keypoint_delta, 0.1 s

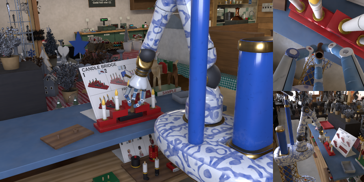R -34 421 1177, -29 95 10, 85 22 47, 14, tips 0 -12 146, 14 9 146, -14 8 146. Base. Camera 547, -1 29 96, 100 3 0

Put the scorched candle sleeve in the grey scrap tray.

R537495526535508529515498513t500508496i490495495m510494494 B500500500
